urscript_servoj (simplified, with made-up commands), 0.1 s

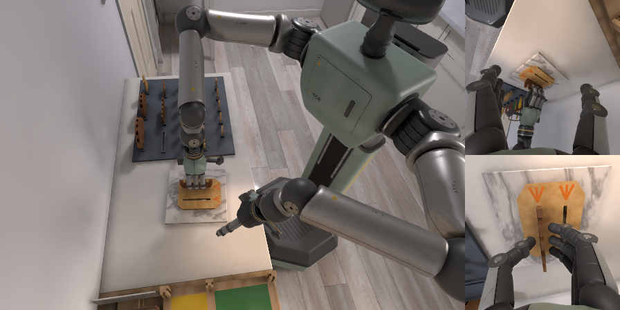R joints 104 31 -122 103 -57 5 100, 528 -143 68, 5 9 -99, 48 87 11, 21, tips 0 -21 145, 23 18 146, 0 18 146, -23 18 146. L joints 104 45 -105 117 -56 9 -2, 503 85 184, 10 -41 -90, 97 24 0, 126, tips 0 76 145, 23 -74 147, 0 -74 147, -23 -74 147. Torso joints 729. Base. Camera 725 344 954, -34 -48 -81, -84 53 4
right: servoj([1.8124, 0.5381, -2.1347, 1.8055, -0.9937, 0.0789, 1.7432])
right: rq_move(213)
right: set_thumb([0.000, -0.021, 0.145])
right: set_index([0.023, 0.018, 0.146])
right: set_middle([0.000, 0.018, 0.146])
right: set_ring([-0.023, 0.018, 0.146])
left: servoj([1.8234, 0.7871, -1.8249, 2.0368, -0.9815, 0.1495, -0.0301])
left: rq_move(0)
left: set_thumb([0.000, 0.076, 0.145])
left: set_index([0.023, -0.074, 0.147])
left: set_middle([0.000, -0.074, 0.147])
left: set_ring([-0.023, -0.074, 0.147])
set_torso([0.729])
set_base([0.000, 0.000, 0.0000])

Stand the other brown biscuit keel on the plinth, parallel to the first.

right: rq_move(204)
right: set_thumb([0.000, -0.023, 0.145])
right: set_index([0.023, 0.020, 0.146])
right: set_middle([0.000, 0.020, 0.146])
right: set_ring([-0.023, 0.020, 0.146])
set_base([0.000, 0.000, 0.0004])
